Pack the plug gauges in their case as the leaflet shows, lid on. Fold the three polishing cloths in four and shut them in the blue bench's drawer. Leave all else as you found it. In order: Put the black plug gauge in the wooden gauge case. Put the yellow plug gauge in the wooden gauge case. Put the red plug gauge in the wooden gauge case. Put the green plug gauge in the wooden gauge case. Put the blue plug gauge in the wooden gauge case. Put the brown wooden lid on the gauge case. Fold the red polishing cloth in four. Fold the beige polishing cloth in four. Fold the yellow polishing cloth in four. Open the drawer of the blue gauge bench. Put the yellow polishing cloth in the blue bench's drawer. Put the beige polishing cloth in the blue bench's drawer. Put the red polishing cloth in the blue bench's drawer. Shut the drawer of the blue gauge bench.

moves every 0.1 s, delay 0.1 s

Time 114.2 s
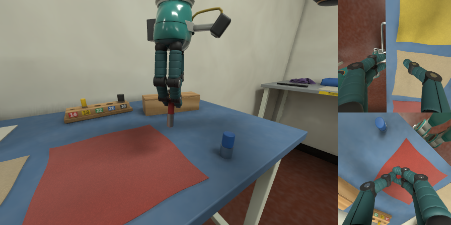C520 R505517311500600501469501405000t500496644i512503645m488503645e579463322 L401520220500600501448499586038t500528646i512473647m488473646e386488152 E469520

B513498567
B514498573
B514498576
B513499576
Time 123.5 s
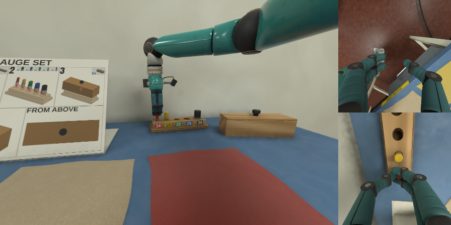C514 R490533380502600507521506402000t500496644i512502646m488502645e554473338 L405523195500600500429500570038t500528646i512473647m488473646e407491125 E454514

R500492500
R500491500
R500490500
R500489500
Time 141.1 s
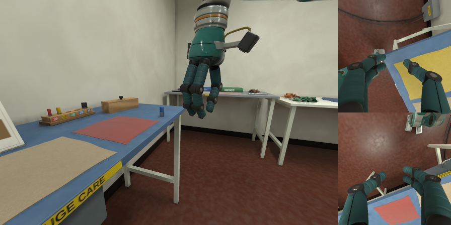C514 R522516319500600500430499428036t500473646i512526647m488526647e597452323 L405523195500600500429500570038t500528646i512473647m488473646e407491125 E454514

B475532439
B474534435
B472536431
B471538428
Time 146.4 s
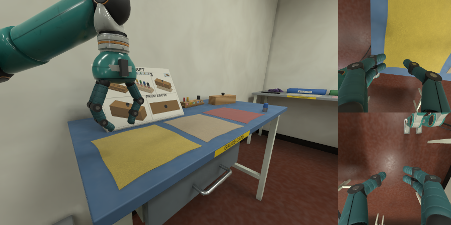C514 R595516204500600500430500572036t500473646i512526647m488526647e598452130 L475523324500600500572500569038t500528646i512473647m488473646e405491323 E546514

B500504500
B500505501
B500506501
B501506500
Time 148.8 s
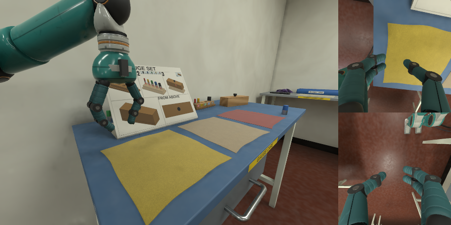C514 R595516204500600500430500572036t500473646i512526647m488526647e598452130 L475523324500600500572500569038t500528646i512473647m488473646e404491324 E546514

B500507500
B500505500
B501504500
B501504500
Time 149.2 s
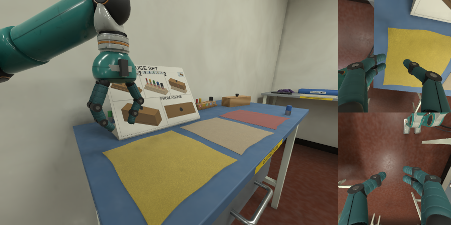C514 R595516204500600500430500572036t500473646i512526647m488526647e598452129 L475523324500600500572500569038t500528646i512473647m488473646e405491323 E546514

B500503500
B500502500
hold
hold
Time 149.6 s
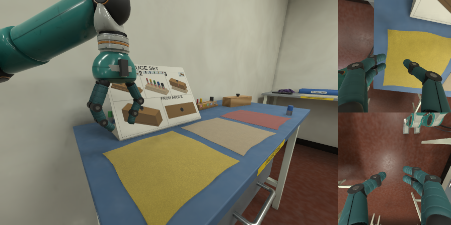C514 R595516204500600500430500572036t500473646i512526647m488526647e598452129 L475523324500600500572500569038t500528646i512473647m488473646e405491323 E546514

hold
hold
hold
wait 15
L496500500500497500500t500501500i500498500m500498500e496496498
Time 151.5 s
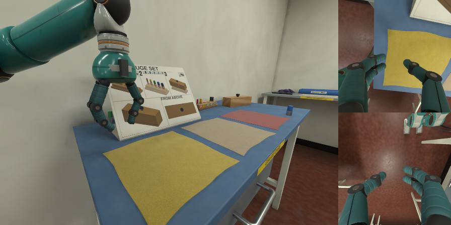C514 R595516204500600500430500572036t500473646i512526647m488526647e598452129 L475523324500600500572500569038t500528646i512473647m488473646e405491323 E546514

L492500499500494500500e489491495
L488500498500490500500e485486492
L485500499500487500500e481485489
L482501499500486500500e479488486
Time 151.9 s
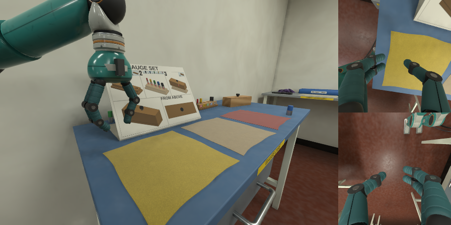C514 R595515204500600500430500572036t500473646i512526647m488526647e598452129 L471523323500600500564500577040t500529646i512471647m488472646e398486320 E546514

L480500499500484500500e478492484
L479500500500483500500e479496483
L479500501500483500500e480498483
L480500502500483500500e483499484
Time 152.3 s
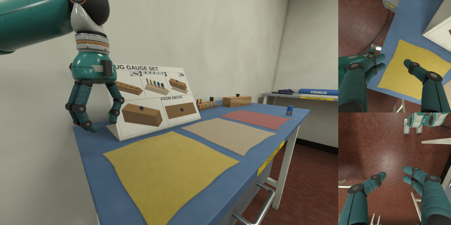C514 R595516204500600500430500572036t500473646i512526647m488526647e598452129 L462523323501600500543500590041t500529646i512471647m488471646e389484313 E546514

L480500502500483500500e485499484
L481500504500483500500e484497484
L481501505500483501500e487495486
L481500506500484501500e488496487
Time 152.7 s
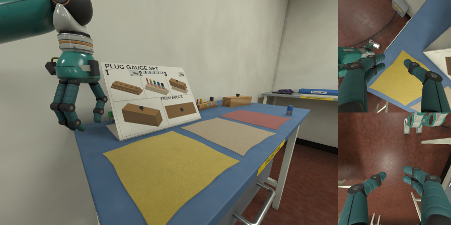C514 R595515204500600500430500572036t500473646i512526647m488526647e598452129 L453523325501600500518500598041t500529646i512471647m488471646e383483306 E546514

L482499508500484500500e488493485
L482501509500483500500e489489486
L483501510500483501500e491492489
L483499511501483500500e491492488
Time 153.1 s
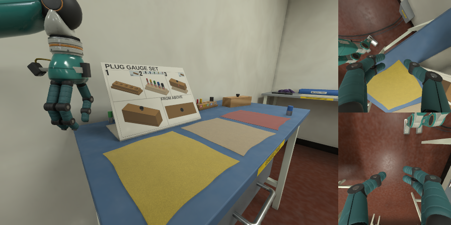C514 R595515204500600500430500572036t500473646i512526647m488526647e598451129 L445523329500600499493501600041t500529646i512471647m488471646e378479300 E546514

L482501512501483500500e491494488
L482502513500483501500e493494491
L482501514500484501500e494492492
L482501515500484500500e496494493
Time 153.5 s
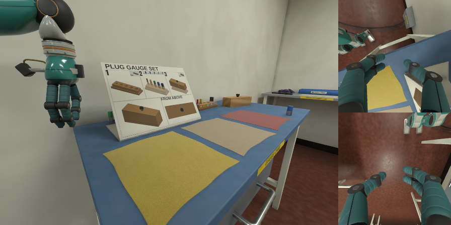C514 R595516204500600500430500572036t500473646i512526647m488526647e598452129 L438524334500600500468501595041t500529646i512471647m488471646e375477295 E546514

L481502515501483500500
L481502516501483500500
L482502516501483500500
L482502516500483501500
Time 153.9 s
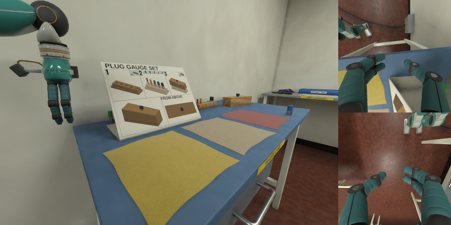C514 R595515204500600500430500572036t500473646i512526647m488526647e598452129 L429524341501600500445501583041t500529646i512471647m488471646e373477293 E546514

L482502516500483501500
L483502516501483501500
L484502516501484500500
L485502516500484500500
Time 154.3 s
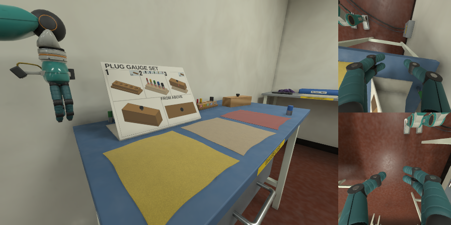C514 R595515204500600500430500572036t500473646i512526647m488526647e598452129 L422525348500600500425500567041t500529646i512471647m488471646e373477293 E546514

L485502516500483501500
L487502518501483501500
L490501519501483500500
L493501523501483500500e508491513
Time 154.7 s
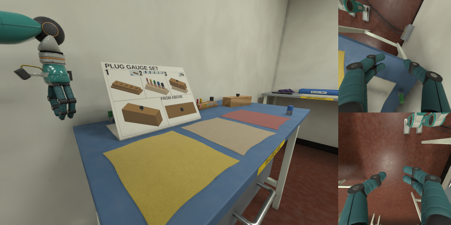C514 R595515204500600500430500572036t500473646i512526647m488526647e598452129 L415526356500600500411500545041t500529646i512471647m488471646e375477295 E546514

L496501527501483501500
L499501530501484501500
L502502531501484500500
L503502531501485500500
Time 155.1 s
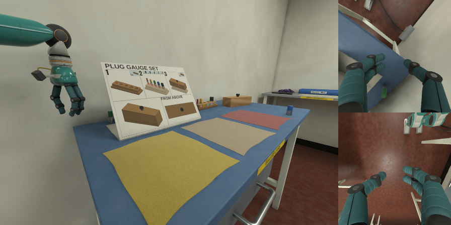C514 R595515204500600500430500572036t500473646i512526647m488526647e598452129 L414526368500600500402500522041t500529646i512471647m488471646e380472303 E546514

L503501528501486501500
L503500522500489501500
L502500516500493500500
L501500509501496500500
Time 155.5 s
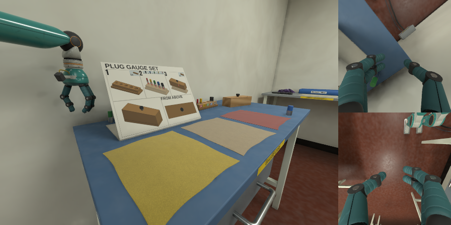C514 R595515204500600500430500572036t500473646i512526647m488526647e598452129 L416527379500600499400500503041t500529646i512471647m488471646e388466311 E546514

hold
hold
hold
hold
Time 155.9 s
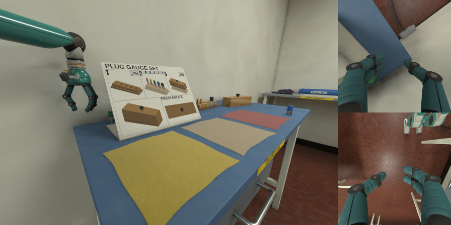C514 R595515204500600500430500572036t500473646i512526647m488526647e598452129 L416527380500600500400500501041t500529646i512471647m488471646e388466311 E546514

L502500503
L505501506
L509501510
L511501512e515490512
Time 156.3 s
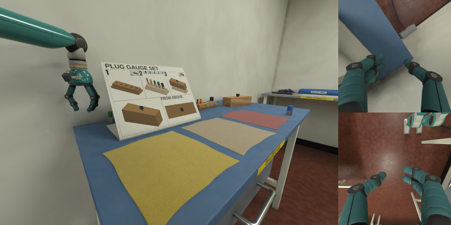C514 R595515204500600500430500572036t500473646i512526647m488526647e598452129 L418527383500600500400500501041t500529646i512471647m488471646e391464313 E546514

L511500514e516491512
L510501513e515494512
L510501513e513500511
L511501514e511512511
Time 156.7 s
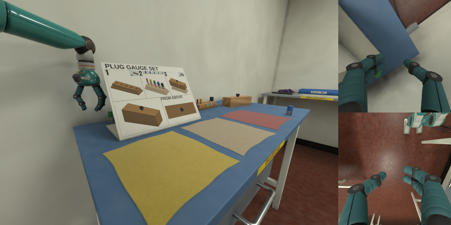C514 R595516204500600500430500572036t500473646i512526647m488526647e598452129 L423528388500600500400500501041t500529646i512471647m488471646e398462318 E546514

L513501515
L515502517
L516500519501500500500
L515502517
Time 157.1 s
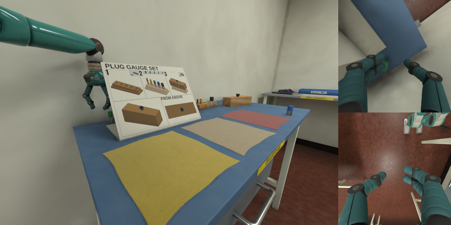C514 R595515204500600500430500572036t500473646i512526647m488526647e598452129 L429528395500600500400500501041t500529646i512471647m488471646e405472325 E546514

L514501516
L511501513
L509501509
L505500505
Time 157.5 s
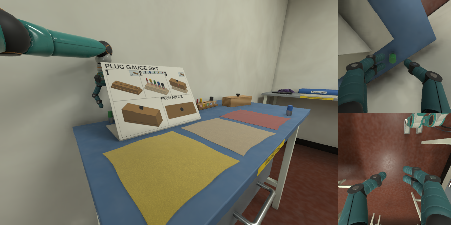C514 R595516204500600500430500572036t500473646i512526647m488526647e598452129 L434529401500600500400500501041t500529646i512471647m488471646e413476329 E546514

hold
hold
hold
hold
L500503501500500499500t500498499i500501500
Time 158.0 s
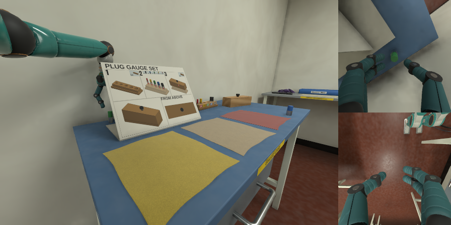C514 R595516204500600500430500572036t500473646i512526647m488526647e598452129 L434529401500600500400500501041t500529646i512471647m488471646e413477330 E546514

L500507501501500499500t500495499i500503500m500503500
L500511501501500498500t500499500i500502500m500502500
L500512501501500497500
L500514501501500497500
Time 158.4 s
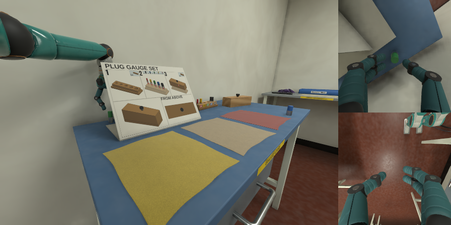C514 R595516204500600500430500572036t500473646i512526647m488526647e598452129 L434533402503600501400503501036t500527645i512473647m488473646e412478329 E546514

L500513501501500498500
L500511501501500498500t500501500
L500508501501500498500
hold
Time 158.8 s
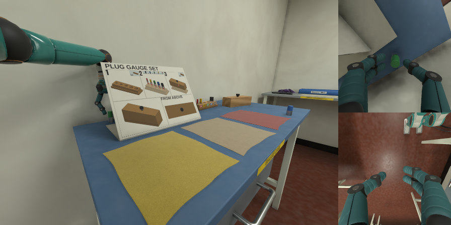C514 R595516204500600500430500572036t500473646i512526647m488526647e598452129 L434538402506600503400506501038t500528646i512473647m488473646e411481329 E546514

L500501500
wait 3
Lt500495500i500505500m500505500
hold
Lt500495500i500505500
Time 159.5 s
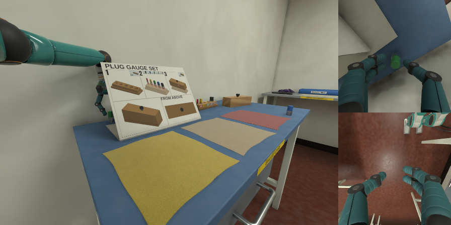C514 R595516204500600500430500572036t500473646i512526647m488526647e598452129 L434538402506600503400506501031t500525646i512476647m488476646e411481328 E546514

Lt500495500i500505500m500505500
Lt500495500i500505500m500504500
Lt500495500i500505500m500504500
Lt500495500i500505500m500505500
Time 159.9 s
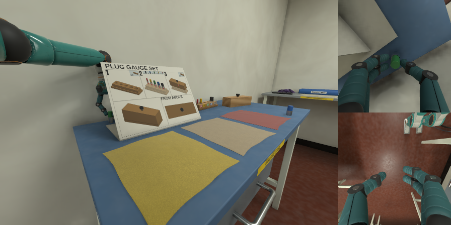C514 R595516204500600500430500572036t500473646i512526647m488526647e598452129 L434538402506600503400506501021t500519646i512482647m488481646e411481328 E546514

Lt500495500i500505500
Lt500495500i500505500m500505500
Lt500497500i500505500m500505500
Lt500500499i500500499m500505500
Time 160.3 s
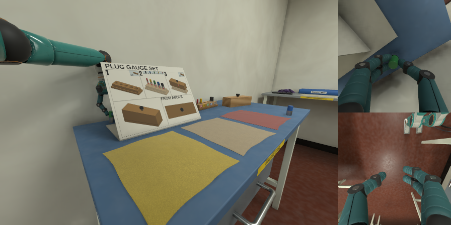C514 R595516204500600500430500572036t500473646i512526647m488526647e598452129 L434538402506600503400506501013t500516646i512486647m488486647e411481328 E546514

Lt500497499i500502499m500501500
Lt500491497i500506498m500503499
Lt500485495i500510497m500507497
Lt500487495
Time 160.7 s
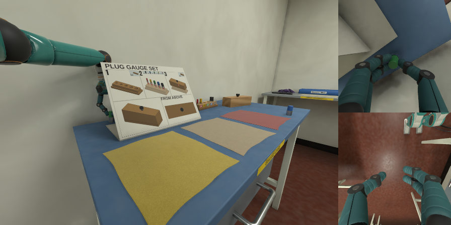C514 R595516204500600500430500572036t500473646i512526647m488526647e598452129 L434538402506600503400506501011t500514645i512486647m488487647e411481328 E546514

Li500511496m500509496
hold
hold
L500493500m500508497
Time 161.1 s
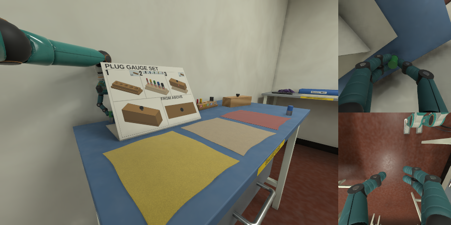C514 R595516204500600500430500572036t500473646i512526647m488526647e598452129 L434538402506600503400506501010t500513645i512486647m488487646e411481328 E546514

L498485499
L494482496
L489485491
L483489485t500487494i500513495m500509496e478479487
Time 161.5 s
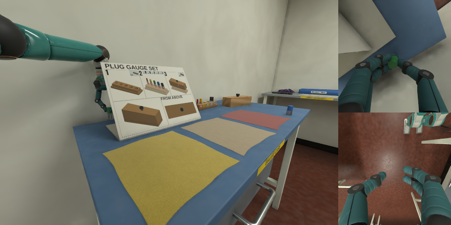C514 R595516204500600500430500572036t500473646i512526647m488526647e598452129 L432532400506600503400506501010t500513645i512486647m488487646e408477327 E546514

L477492481t500485494i500514495m500510496e474470483
L477494481t500484493i500515494m500511495
L484496484499500500500
L489496488
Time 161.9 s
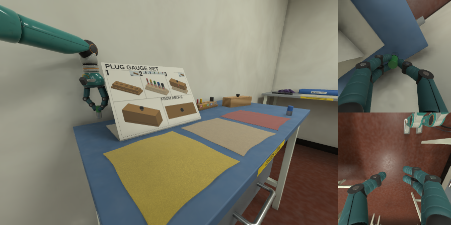C514 R595516204500600500430500572036t500473646i512526647m488526647e598452129 L423529393506600503400506501009t500513645i512486647m488488646e399464320 E546514

L490497489e494481490
L492498488499500500500
L492498488
L490496484499500501500
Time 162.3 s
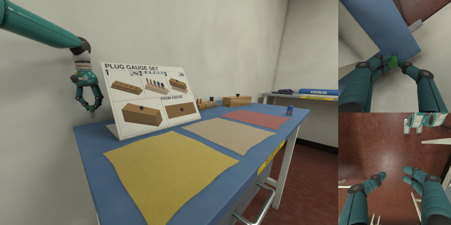C514 R595516204500600500430500572036t500473646i512526647m488526647e598452129 L420528388506600503400506501009t500513645i512486647m488488646e396459316 E546514

L484494477499499502500
L480491473499498503500
L480490472499498503500
L484490472499496503500e479505477
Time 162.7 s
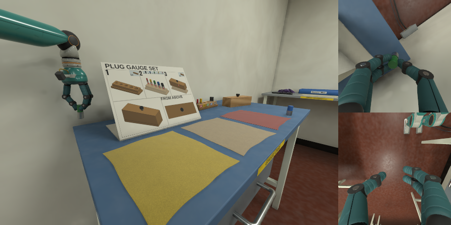C514 R595515204500600500430500572036t500473646i512526647m488526647e598452129 L411524377502600501400502499009t500513645i512486647m488488646e384467307 E546514

L489492472499491502500
L497493471499487501500
L507494467500485500500
L516494464500484500500
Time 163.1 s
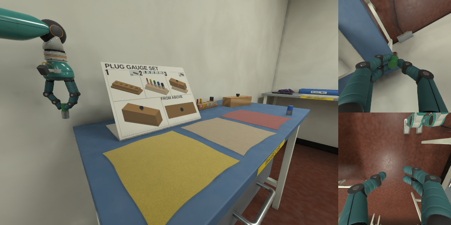C514 R595515204500600500430500572036t500473646i512526647m488526647e598452129 L410521364500600501402500481009t500513645i512486647m488488646e376470297 E546514

L522495464500484500500
L527495467500484500500
L528496473499483500500
L529496479500483500500e502494503
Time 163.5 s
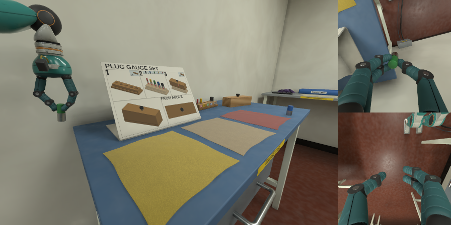C514 R595515204500600500430500572036t500473646i512526647m488526647e598452129 L420519350500600501409500458009t500513645i512486647m488488646e373472293 E546514

L531496482500484500500
L532496483500484500500
L533497483500483499500
L533497484500483499500
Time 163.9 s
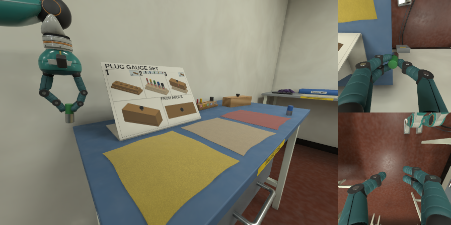C514 R595515204500600500430500572036t500473646i512526647m488526647e598452129 L434518342500600500423500437009t500513645i512486647m488488646e376469297 E546514

L533497486500484500500
L533498488501484500500
L533499489501483500500
L532499491500483499500
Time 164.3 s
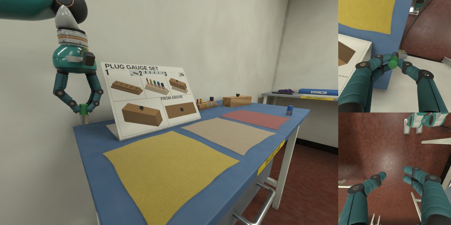C514 R595515204500600500430500572036t500473646i512526647m488526647e598452129 L449517336499600500440500420009t500513645i512486647m488488646e382464304 E546514

L533499496500484499500
L535500501501484500500
L537500505501484500500
L537499508501485499500
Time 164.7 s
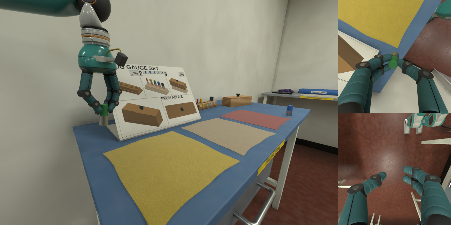C514 R595515204500600500430500572036t500473646i512526647m488526647e598452129 L464517336499600500462500408009t500513645i512486647m488488646e394454313 E546514

L535499510501486499500
L530500510500488500500
L523500508500491500500
L515499506501494499500
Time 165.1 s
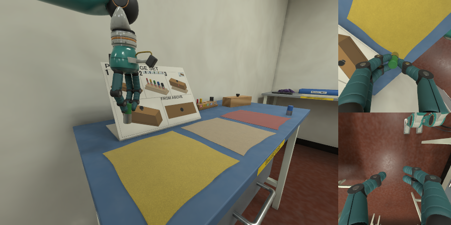C514 R595515204500600500430500572036t500473646i512526647m488526647e598452129 L478517339499600499479499402009t500513645i512486647m488488646e408445319 E546514

L507499503
hold
hold
hold
hold
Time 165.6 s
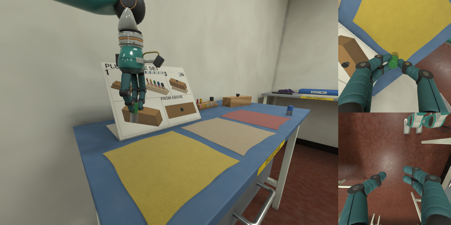C514 R595515204500600500430500572036t500473646i512526647m488526647e598452129 L480517340500600500481500402009t500513645i512486647m488488646e409444319 E546514

B500497500
B500491501
B499484503
L501499498 B499478504
L501499498 B498473505
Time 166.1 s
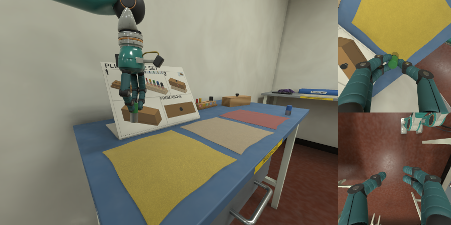C514 R595515204500600500430500572036t500473646i512526647m488526647e599452128 L480517340500600500481500402009t500513645i512486647m488488646e410444318 E546514

B498469505
B498467505
B499467506
B499468506
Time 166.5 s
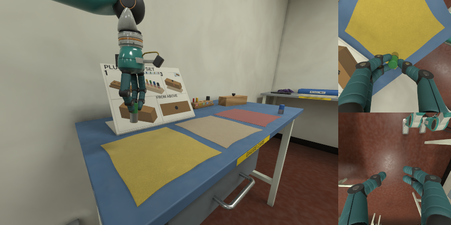C514 R595515204500600500430500572036t500473646i512526647m488526647e600452128 L479517340500600500481500402009t500513645i512486647m488488646e410444318 E546514

B499471505
B499476504
B499483503
B499490502
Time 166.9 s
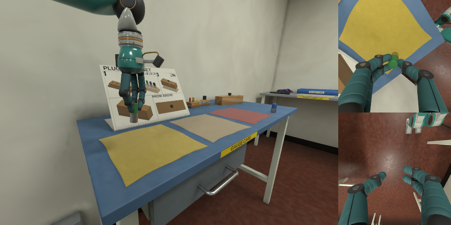C514 R595516204500600500430499572036t500473646i512526647m488526647e598452129 L479517340500600500481500402009t500513645i512486647m488488646e409444319 E546514

B500496501
B503497504
B507494511
B511489520
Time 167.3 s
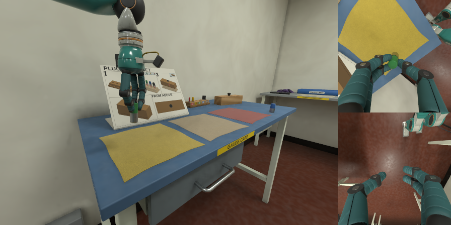C514 R595515204500600500430500572036t500473646i512526647m488526647e600452130 L480517340500600500481500402009t500513645i512486647m488488646e410444319 E546514

B516484528
B520480535
B524476541
B527473547
